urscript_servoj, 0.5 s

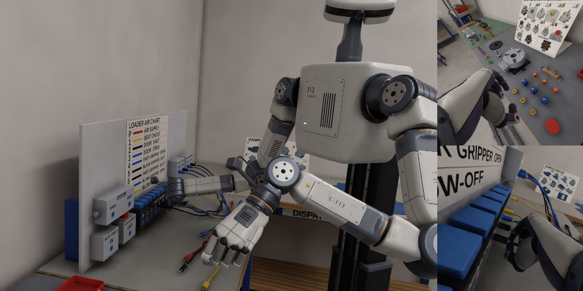R joints 4 17 15 72 -41 -86 125, 373 -601 43, 12 -43 -90, -65 -72 26, 0, tips 17 38 106, 19 53 108, 6 45 62, -10 43 55, -22 42 51. L joints 14 32 -28 120 6 -84 79, 524 197 228, 20 -29 -93, -82 -57 0, 18, tips 17 -24 106, 17 -70 107, 6 -44 74, -10 -40 66, -22 -39 60. Torso joints 937. Base. Camera 805 787 574, -41 -90 -16, -91 41 7
servoj([0.0687, 0.2922, 0.2576, 1.2602, -0.7103, -1.5073, 2.1763]) # right
rq_move(255) # right
set_thumb([0.017, 0.038, 0.106]) # right
set_index([0.019, 0.053, 0.108]) # right
set_middle([0.006, 0.045, 0.062]) # right
set_ring([-0.010, 0.043, 0.055]) # right
set_little([-0.022, 0.042, 0.051]) # right
servoj([0.2410, 0.5600, -0.4945, 2.0964, 0.1129, -1.4709, 1.3744]) # left
rq_move(206) # left
set_thumb([0.017, -0.024, 0.106]) # left
set_index([0.017, -0.070, 0.107]) # left
set_middle([0.006, -0.044, 0.074]) # left
set_ring([-0.010, -0.040, 0.066]) # left
set_little([-0.022, -0.039, 0.060]) # left
set_torso([0.937])
set_base([0.000, 0.000, 0.0000])

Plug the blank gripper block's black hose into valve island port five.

servoj([0.0651, 0.2909, 0.2572, 1.2636, -0.7103, -1.5087, 2.1767]) # right
rq_move(213) # right
set_thumb([0.017, 0.024, 0.107]) # right
set_index([0.017, 0.070, 0.108]) # right
set_middle([0.006, 0.044, 0.073]) # right
set_ring([-0.010, 0.042, 0.062]) # right
set_little([-0.021, 0.039, 0.058]) # right
set_thumb([0.017, -0.023, 0.106]) # left
set_ring([-0.010, -0.040, 0.065]) # left
set_base([0.000, 0.000, -0.0001])
